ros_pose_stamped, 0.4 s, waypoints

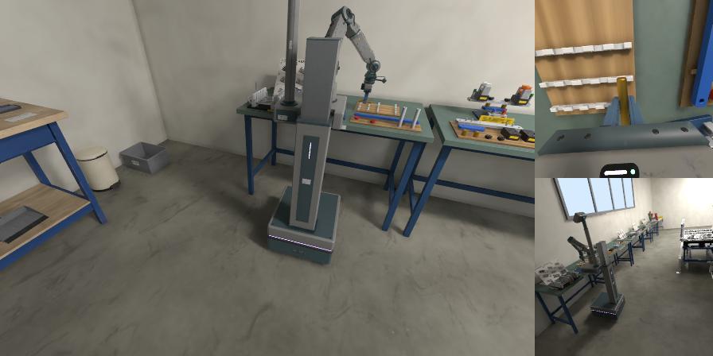R 488 -251 71, 0 0 -100, -100 9 0, 15. Base. Camera -1295 -133 569, 78 26 -57, 31 -95 0
pose: {position: {x: 0.4885, y: -0.2508, z: 0.0705}, orientation: {x: -0.676, y: 0.737, z: -0.002, w: 0.002}}
gripper: {position: 0.0153}
base: {forward: 0.0000, left: 0.0000, turn_left: 0.000}

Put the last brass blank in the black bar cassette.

pose: {position: {x: 0.4791, y: -0.2223, z: 0.1705}, orientation: {x: -0.674, y: 0.739, z: -0.002, w: 0.003}}
gripper: {position: 0.0003}
base: {forward: 0.0000, left: 0.0001, turn_left: 0.001}
